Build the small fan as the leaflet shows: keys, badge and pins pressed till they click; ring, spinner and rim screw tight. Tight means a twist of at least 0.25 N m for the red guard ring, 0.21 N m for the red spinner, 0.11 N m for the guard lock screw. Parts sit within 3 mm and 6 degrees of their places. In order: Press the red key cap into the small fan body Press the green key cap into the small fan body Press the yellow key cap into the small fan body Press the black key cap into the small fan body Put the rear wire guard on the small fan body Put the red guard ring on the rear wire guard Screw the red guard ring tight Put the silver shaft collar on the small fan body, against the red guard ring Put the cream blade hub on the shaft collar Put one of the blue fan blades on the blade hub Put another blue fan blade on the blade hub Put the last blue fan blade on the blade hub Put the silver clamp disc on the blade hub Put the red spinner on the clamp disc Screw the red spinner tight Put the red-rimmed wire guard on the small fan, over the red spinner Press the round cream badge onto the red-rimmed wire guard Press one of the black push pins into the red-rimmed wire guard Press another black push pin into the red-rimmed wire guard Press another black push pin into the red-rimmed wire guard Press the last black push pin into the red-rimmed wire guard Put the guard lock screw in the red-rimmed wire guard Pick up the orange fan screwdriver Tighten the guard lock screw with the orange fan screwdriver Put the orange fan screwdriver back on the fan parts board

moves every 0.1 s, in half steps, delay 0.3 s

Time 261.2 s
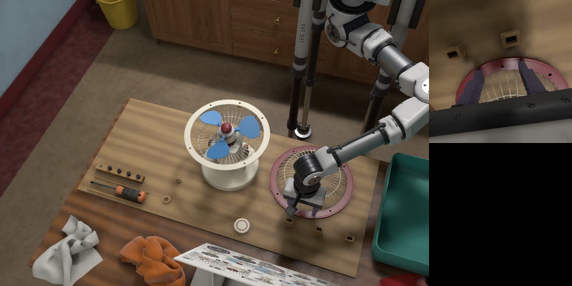C556 R540813402500600500407500537060e619729435

R514500537e519488513
R514500533
R510500525
R506498513
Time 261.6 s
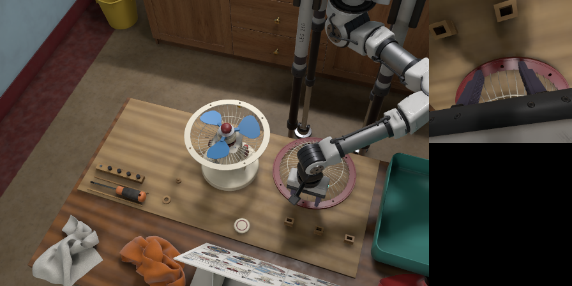C556 R542813409500600499407501537060e624727437

hold
R499502502
hold
R500498500
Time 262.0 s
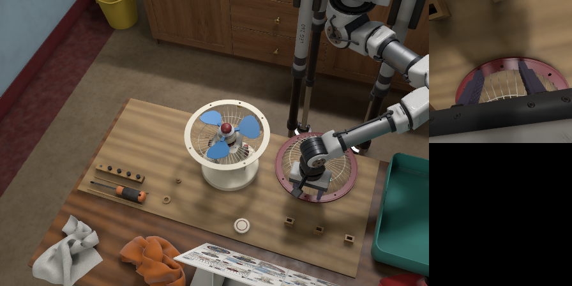C556 R544813412500600499407500537060e626726439

R500488496
R496474492
R496456492
R498436493e502468507
